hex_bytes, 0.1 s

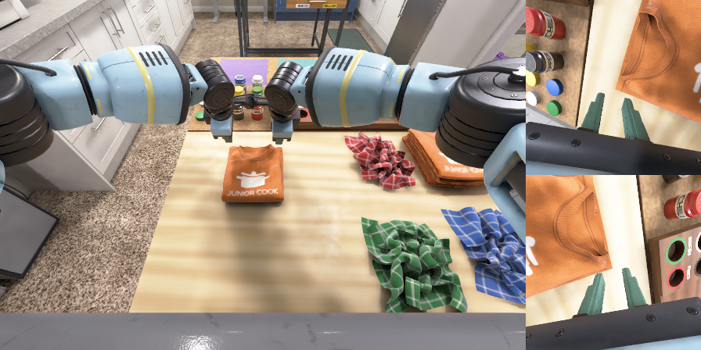R 48 429 474, 0 94 35, 0 -35 94, 28. L -102 427 479, 0 94 35, 0 35 -94, 28. Base. Head 0 53. Camera 1273, 0 80 61, 100 0 0

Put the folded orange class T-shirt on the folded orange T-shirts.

800800800800800800BF9800800800800800800BF6800800800800800
